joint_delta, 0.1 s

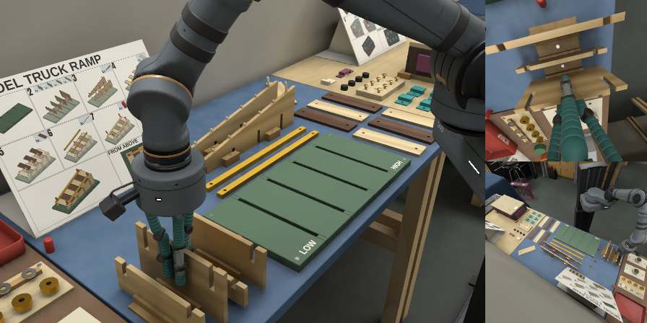R joints -40 38 52 95 -9 38 92, 585 118 45, 0 0 -100, -99 17 0, 15. Torso joints 830. Base. Camera 487 691 572, -1 -87 -50, -100 1 0

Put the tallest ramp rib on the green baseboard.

R505493462504490539491485 B500500500
